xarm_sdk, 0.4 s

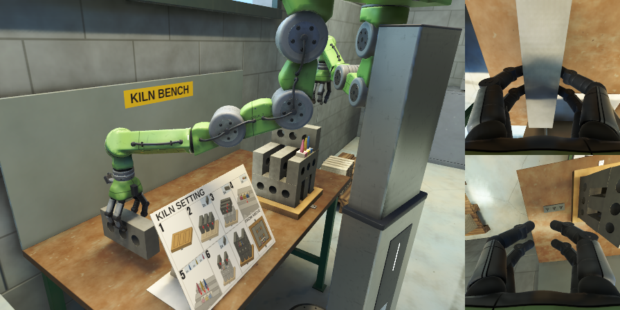R 462 -471 401, 0 -1 -100, -14 99 -1, 24, tips 18 -20 146, 18 20 146, -18 23 147, -18 -23 146. L 405 542 142, 0 0 -100, 26 -96 0, 43, tips 19 28 145, 18 -31 146, -18 -31 146, -18 28 145. Base. Camera -425 838 681, 71 -61 -35, -64 -77 3
right.set_servo_cartesian([461.9, -470.8, 401.1, -179.7, -0.3, -172.1])
right.set_gripper_position(160)
right.move_thumb(18.3, -19.6, 146.2)
right.move_index(18.4, 20.1, 146.4)
right.move_middle(-18.4, 22.8, 146.9)
right.move_ring(-18.4, -22.9, 146.3)
left.set_servo_cartesian([405.2, 541.9, 142.4, 179.8, 0.1, 15.3])
left.set_gripper_position(290)
left.move_thumb(18.6, 28.3, 145.4)
left.move_index(18.4, -30.7, 145.9)
left.move_middle(-18.4, -30.8, 145.9)
left.move_ring(-18.4, 28.3, 145.3)
base.move(0.0, 0.0, 0.0)

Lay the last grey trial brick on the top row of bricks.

right.set_servo_cartesian([461.7, -471.5, 400.7, -179.7, -0.3, -172.1])
right.set_gripper_position(161)
right.move_thumb(18.3, -19.8, 146.2)
right.move_index(18.4, 19.8, 146.4)
right.move_ring(-18.4, -23.0, 146.2)
left.set_servo_cartesian([420.2, 475.4, 161.5, 179.9, -0.1, 15.4])
left.set_gripper_position(189)
left.move_thumb(18.5, -2.9, 131.8)
left.move_index(18.4, 17.0, 121.4)
left.move_middle(-18.4, 16.9, 121.5)
left.move_ring(-18.4, -15.9, 122.9)
base.move(0.0, -0.2, 0.0)
